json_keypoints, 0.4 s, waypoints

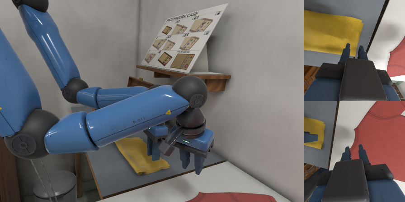R 591 -187 137, 25 23 -94, 67 -74 -1, 28. L 525 -1 65, 0 0 -100, 27 -96 0, 28. Base. Camera 376 -598 420, 21 95 -24, 98 -20 6
{"right": {"points": [560.6, -214.9, 250.1, 574.6, -169.3, 137.5, 606.6, -204.6, 137.2]}, "left": {"points": [525.4, -1.2, 185.1, 532.0, -23.8, 65.1, 519.0, 22.0, 65.2]}, "base": [0.0, 0.0, 0.000]}

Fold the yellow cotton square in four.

{"right": {"points": [561.0, -213.9, 250.7, 574.2, -169.1, 137.6, 606.5, -204.2, 137.5]}, "left": {"points": [526.9, -3.5, 184.0, 533.4, -26.8, 64.1, 519.2, 18.7, 63.9]}, "base": [0.0, 0.0, -0.001]}
